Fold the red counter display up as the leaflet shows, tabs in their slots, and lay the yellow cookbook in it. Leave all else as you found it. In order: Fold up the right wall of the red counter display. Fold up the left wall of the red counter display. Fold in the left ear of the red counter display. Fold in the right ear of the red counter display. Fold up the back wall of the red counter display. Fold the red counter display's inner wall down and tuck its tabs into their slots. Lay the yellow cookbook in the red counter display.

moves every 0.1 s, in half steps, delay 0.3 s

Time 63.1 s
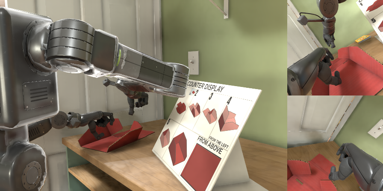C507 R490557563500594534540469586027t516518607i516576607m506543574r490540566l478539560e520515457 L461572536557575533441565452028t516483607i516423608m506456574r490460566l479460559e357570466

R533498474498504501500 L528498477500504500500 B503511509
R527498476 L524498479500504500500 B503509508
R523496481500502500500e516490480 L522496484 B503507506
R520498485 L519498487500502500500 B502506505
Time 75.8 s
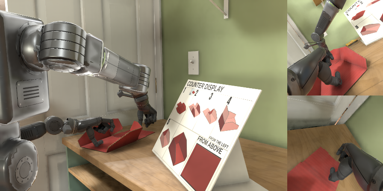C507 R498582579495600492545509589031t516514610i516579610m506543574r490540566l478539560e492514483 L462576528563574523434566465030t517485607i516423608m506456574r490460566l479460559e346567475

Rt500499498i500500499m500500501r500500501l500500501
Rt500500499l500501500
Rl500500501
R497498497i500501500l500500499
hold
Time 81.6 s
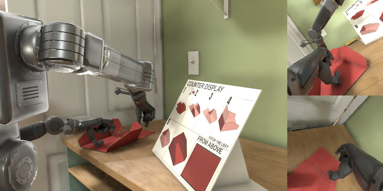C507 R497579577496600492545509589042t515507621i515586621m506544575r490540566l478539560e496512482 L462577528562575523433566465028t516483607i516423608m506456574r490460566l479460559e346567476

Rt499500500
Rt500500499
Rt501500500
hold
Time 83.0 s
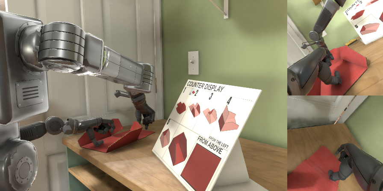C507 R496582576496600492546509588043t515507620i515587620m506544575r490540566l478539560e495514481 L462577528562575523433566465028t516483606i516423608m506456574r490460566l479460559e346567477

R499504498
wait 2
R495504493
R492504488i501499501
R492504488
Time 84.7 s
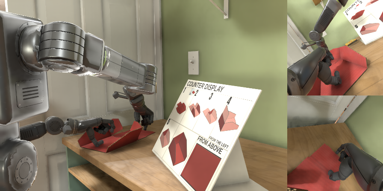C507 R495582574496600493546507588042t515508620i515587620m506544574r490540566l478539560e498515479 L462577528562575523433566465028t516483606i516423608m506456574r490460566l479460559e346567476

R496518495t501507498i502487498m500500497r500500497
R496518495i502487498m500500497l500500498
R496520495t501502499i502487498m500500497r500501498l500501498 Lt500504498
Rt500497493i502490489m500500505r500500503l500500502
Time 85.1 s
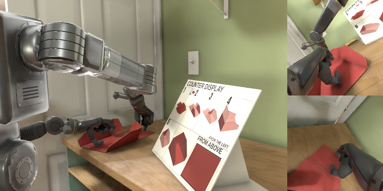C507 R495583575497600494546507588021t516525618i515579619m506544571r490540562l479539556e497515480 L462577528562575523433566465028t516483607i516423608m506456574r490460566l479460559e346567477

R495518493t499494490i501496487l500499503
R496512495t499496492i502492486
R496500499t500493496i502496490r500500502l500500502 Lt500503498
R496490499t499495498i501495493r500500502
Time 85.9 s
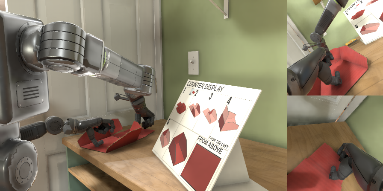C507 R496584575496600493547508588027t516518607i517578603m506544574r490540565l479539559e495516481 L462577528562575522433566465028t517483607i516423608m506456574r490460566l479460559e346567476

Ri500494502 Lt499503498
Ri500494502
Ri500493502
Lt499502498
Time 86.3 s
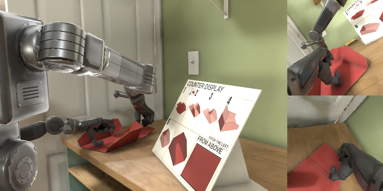C507 R496582575496600493547508588028t516518606i516578604m506544574r490540566l478539559e497514480 L462577528562575522433566465028t516483607i516423608m506456574r490460566l479460559e346567476

hold
Ri501493499
R494498496
R494494494i501492499e508490497
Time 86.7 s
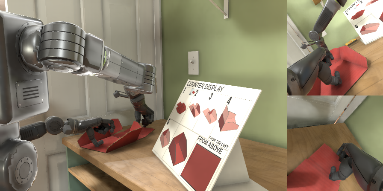C507 R496581575496600493547508588028t516518606i516578608m506544574r490540566l478539559e497514480 L462577528562575522433565465028t516483606i516423608m506456574r490460566l479460559e346567476

R491488493
R490484489i501491498
R487484488
R487482488i501490497
R487484486
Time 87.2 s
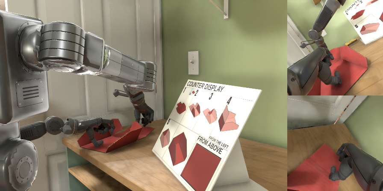C507 R495580575496600493547508588028t516518606i516578609m506544574r490540566l478539559e498513480 L462577528562575522433565464028t516483606i516423608m506456574r490460566l479460559e346567476

R483484483i502490496 Lt499503498
R482484479
R479486478i502489497
R477486476
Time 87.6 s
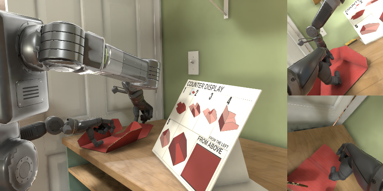C507 R494575573496600493547508588028t516518606i516578608m506544574r490540566l478539559e501511479 L462577528562575522433565464028t516483606i516423608m506456574r490460566l479460559e346567476

R476488474
R476492473
R477496476i500497501
R483494481496498501500t500499501i499501503
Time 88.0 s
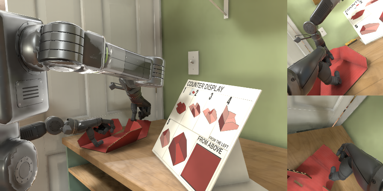C507 R492571570497600494547507588025t516518606i517573605m506544574r490540566l478539559e504509476 L462577527562575522433566465028t516482606i516423608m506456574r490460566l479460559e346567476

R501478491497494503500t499493507i498509511
R524462502496488506500t500498502i499505504 Lt500504499
R553462511495480510500t499495504i498510506
R570480512496474512500t499496504i499508504 Lt500504499
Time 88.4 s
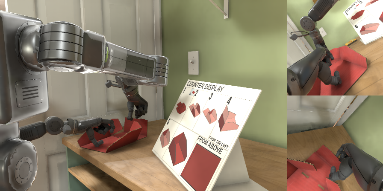C507 R488568565496600493546508588025t516517607i517570606m506544574r490540566l478539559e507508474 L462577527562575522433566465027t516482606i516423608m506456574r490460566l479460559e346567476

R579510502496470514500t499492511i499513513
R574532493496470514500t500495508i500507507
R560544483498472513500t500496506i500505507 L498516501
R545546478500474511500t500492505i500507503
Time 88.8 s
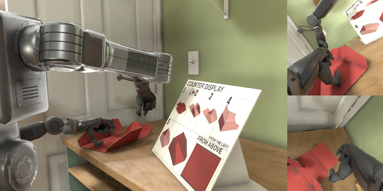C507 R499563567490599489532514594037t515510613i515582616m506544574r490540566l478539559e510506472 L462577528562575523433566465028t516483606i516423608m506456574r490460566l479460559e346567476

R526542478500482506500t501487504i500510503
R510536482498488501500t502485501i501514499
R500520489i501510498
R497504497500498500500t499494499
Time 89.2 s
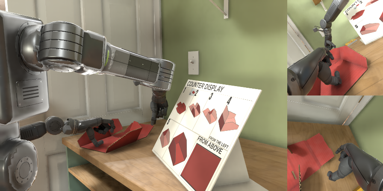C507 R510572563484598485512517598052t515502623i514593625m506544574r490540566l478539559e510511470 L462577528562575522433566465028t516483606i516423608m506456574r490460566l479460559e346567476

R498500501e503492497
R498500501i500501500e503494501
hold
hold
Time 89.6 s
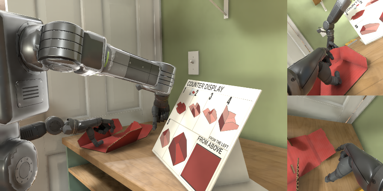C507 R511576561484597484508518598070t516489623i515605623m506544574r490540566l478539559e511513469 L462577528562575522433566465028t516483606i516423608m506456574r490460566l479460559e346567476

hold
hold
Lt500502499
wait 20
R497498497
R486500484
R474500467499498498500
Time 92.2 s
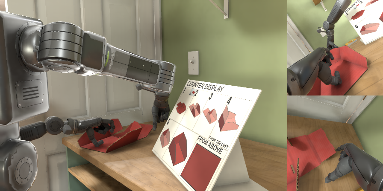C507 R511576561484597484508518598071t515488623i515606624m506544574r490540566l478539559e511512469 L462577528562575523433566465028t516483606i516423608m506456574r490460566l479460559e346567476

R469488460499496498500
R471472459500496500500
R468468458500494500500i502494503
R468470456502494499500i502492504
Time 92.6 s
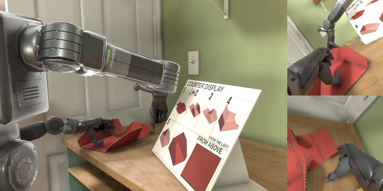C507 R508575557485598484508517598073t515488623i514609622m506544574r490540566l478539559e514513465 L462577528562575522433566465028t516483606i516423608m506456574r490460566l479460559e346567476

R468470456503492501500i503490505
R470472457504494501500i502490504
R472468463510496499500i501494502
R470468462513498495500
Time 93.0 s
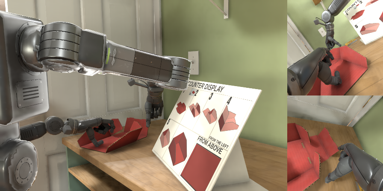C507 R503568549486598487505514599073t515488623i514608623m506544574r490540566l478539559e521510456 L462577528562575522433566465028t516483606i516423608m506456574r490460566l479460559e346567476

R466472457518498496500e525484449
R465478453521500495500
R461490450525500493500i501498501
R459500451531500491500
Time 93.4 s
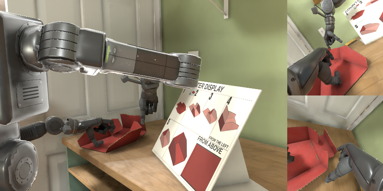C507 R497562541489599494503506600070t515488623i516603624m506544574r490540566l478539559e526508447 L462577528562575522433566465028t516483606i516423608m506456574r490460566l479460559e346567476

R464508464533498491500i501498501 Lt499503499
R469512477532496489500i501498500
R470516487530496489500i501499500 Lt500503499
R471518489529496492500i501500500
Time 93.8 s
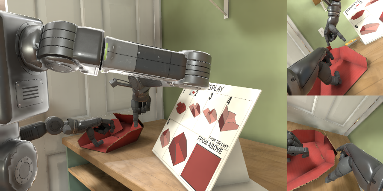C507 R490560532494599515503486599070t515488623i515604624m506544574r490540566l478539559e531507434 L462577527562575522433566465028t516483606i516423608m506456574r490460566l479460559e346567477

R465520491526498495500i501502499
R456520494525498498500i501504499
R449518499517502500500t501500500
R452514502511506500500i501504499 Lt501503499
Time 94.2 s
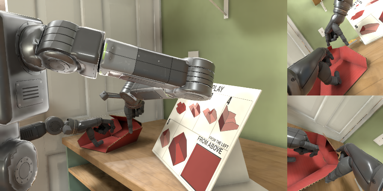C507 R485563529500593535500465593069t515488623i515602625m506544574r490540566l478539559e531513427 L462577527562575523433566465028t516483606i516423608m506456574r490460566l479460559e346567477

R468508505504506501500
Rt502500500
hold
Rt503500501i501498501
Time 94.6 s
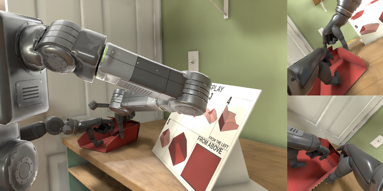C507 R476565529501589546502454589073t514487623i515607623m506544574r490540566l478539559e528522427 L462577527562575523433566465028t516483606i516423608m506456574r490460566l479460559e346567477

hold
Ri501497501 L498500501t501503499
Rt503502501 L495470498500500500500
Ri501496501 L493442498499498503500
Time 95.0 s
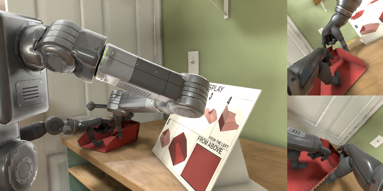C507 R475565529501589546502454589074t514486622i515608623m506544574r490540566l478539559e527523427 L462577527562575523433566465028t516483606i516423608m506456574r490460566l479460559e346567477

Rt502502501 L486428503496498506500t500500499
Ri500495502 L478436510493498511500t499499500
Rt500502501 L469442519491498516500e495480546
L461450528488496521500e481464574
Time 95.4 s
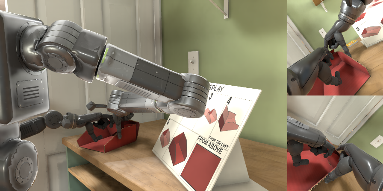C507 R475565529501589546502454589073t516487623i516607623m506544574r490540566l478539559e527523427 L461570527560576522432564464029t517484607i516423608m506456574r490460566l479460559e346567476

Ri500494501 L454458539485496524500e471448593
Rt500501500 L459470535488496521500e479454573
Ri500494501 L478484521494498513500
Ri500493502
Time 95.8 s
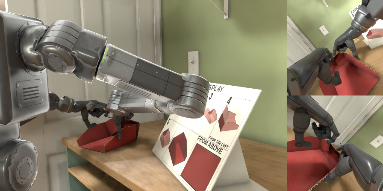C507 R475565529501589546502454589072t516488623i516607623m506544574r490540566l478539559e527523427 L455560531550585518426553458028t516483607i516423608m506456574r490460566l479460559e345563485

Rt500502501i500492503
Ri500490503
Ri499488503
Ri499487503
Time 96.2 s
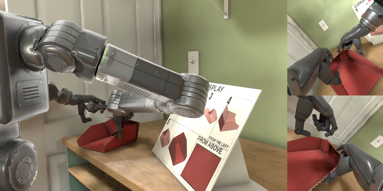C507 R475565529501589546502454589072t515487623i516606623m506544574r490540566l478539559e527523427 L450557535543589515423545455028t516483607i516423608m506456574r490460566l479460559e343557494

Ri499488503 L498500501
L499500503
R502504499497502499500
Rt502501500
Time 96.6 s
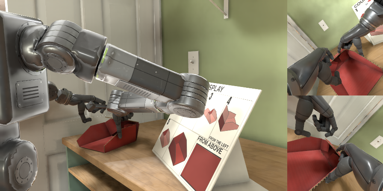C507 R475565530501588547502453588069t514488623i516601625m506544574r490540566l478539559e527523427 L450557535543589515423545455028t516483607i516423608m506456574r490460566l479460559e343557494

R500506500
hold
hold
hold
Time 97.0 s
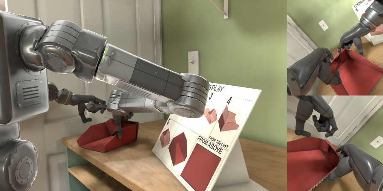C507 R475565529501588547502453588068t515489623i516599625m506544574r490540566l478539559e527523427 L451557535543589515423545455028t516483607i516423608m506456574r490460566l479460559e343557494

Rt501500500
hold
Lt501502504i500497506m500500504r500500501
Rt502500500 Lt502509512i500488514m499499520r500502512l501502506
Lt501519517i502478516m498478542r498488541l501500526
Lt497525512i504476509m498445545r497454554l497477546
Lt499519505i505485503m499446530r496436542l492442539
Lt499511499m500462509r499445516l492441519
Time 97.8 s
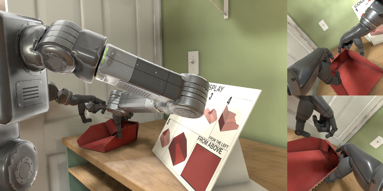C507 R475565529502588547502453588068t515488623i516599625m506544574r490540566l478539559e527523427 L451557535543589515423545455033t517486611i516419615m506457581r490461568l479461560e343557494

Lt500504499i502498500m500482500r501475500l495459498
Rt501501500i499492502 Lm500491499r501489498l500483493
Ll500492496
Rt502502500i499492501
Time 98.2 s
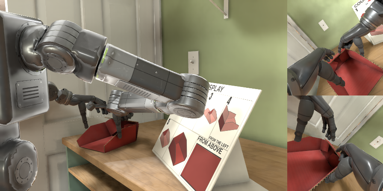C507 R475565529502588547502453588068t515488623i516599625m506544574r490540566l478539559e527523427 L451557535543589515423545455096t516510624i520395624m504403626r487404624l472413609e343557494

Rt502502500 Ll500499499
Rt502503500i499493501 L498500501l501500500
hold
hold
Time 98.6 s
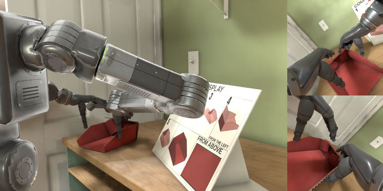C507 R475565529502588547502453588068t515488622i515599626m506544574r490540566l478539559e527523427 L451557535543589515423545455096t515512623i521394624m504394625r488393622l471396602e343557494

hold
Rt500501500i500493501
hold
hold
